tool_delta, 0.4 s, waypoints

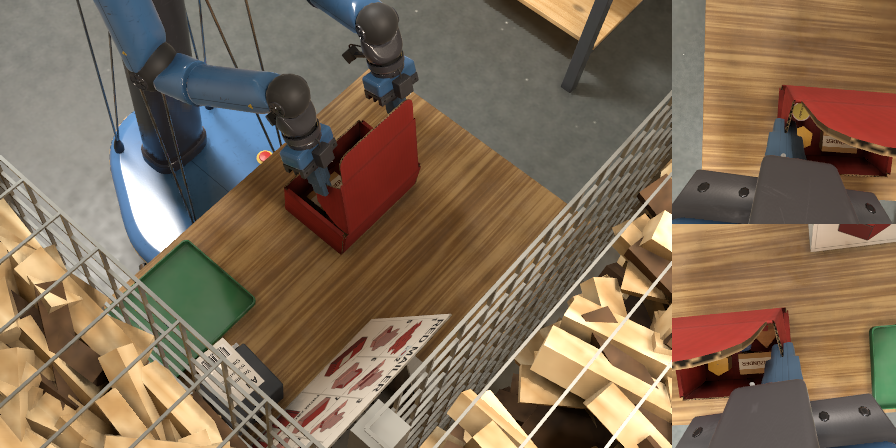R 34 1539 930, 28 93 -24, -61 -2 -80, 2. L 183 1542 1090, 26 93 -26, -75 2 -67, 2. Base. Camera 2503, 3 87 48, 100 -4 0

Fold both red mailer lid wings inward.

R476490506495517524498 L481512503503518476498 B500500500
